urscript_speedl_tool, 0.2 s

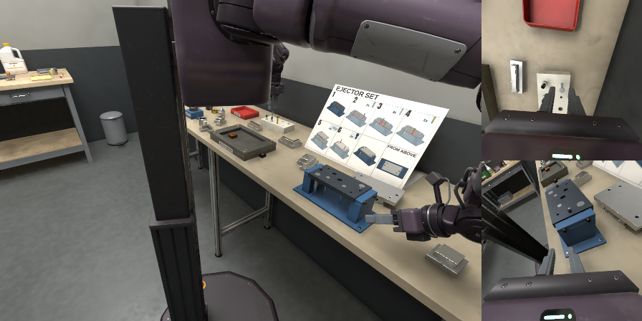R 346 444 485, -50 57 65, 87 28 41, 26. L 174 417 1323, 0 100 0, 79 0 61, 26. Base. Camera 510, 0 49 87, 100 -1 0

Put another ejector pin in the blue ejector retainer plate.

speedl(in_tool([0.000, 0.000, 0.000, 0.00, 0.00, 0.00]), a=5) # right
rq_move(195) # right
speedl(in_tool([-0.002, 0.000, 0.044, 0.00, 0.00, 0.00]), a=5) # left
rq_move(196) # left
set_base([0.000, 0.000, 0.00])
